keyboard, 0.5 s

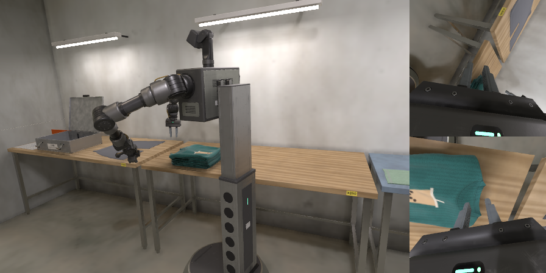R -264 431 1959, -4 100 0, -99 -4 12, 33. L -489 512 1663, -4 61 79, -3 -79 61, 23. Base. Camera 646, -1 23 97, 100 6 0

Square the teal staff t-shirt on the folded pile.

R> d13 f10 w32 k1 e15 z19
